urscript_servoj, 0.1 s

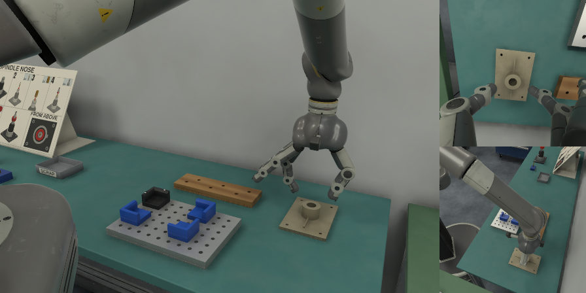R joints 72 60 28 72 -48 65 -109, 437 -561 82, 0 0 -100, 62 79 0, 63, tips 0 -45 176, 30 124 157, 0 42 178, -30 125 157. Torso joints 828. Base. Camera -211 -174 453, 91 -23 -35, -25 -97 1
servoj([1.2627, 1.0493, 0.4924, 1.2579, -0.8308, 1.1263, -1.8948])
rq_move(149)
set_thumb([0.000, -0.045, 0.176])
set_index([0.030, 0.124, 0.157])
set_middle([0.000, 0.042, 0.178])
set_ring([-0.030, 0.125, 0.157])
set_torso([0.828])
set_base([0.000, 0.000, 0.0000])

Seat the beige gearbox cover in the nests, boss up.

servoj([1.2592, 1.0706, 0.4853, 1.2588, -0.8311, 1.0998, -1.8807])
rq_move(156)
set_thumb([0.000, -0.041, 0.176])
set_middle([0.000, 0.038, 0.178])
set_base([0.000, 0.000, 0.0001])
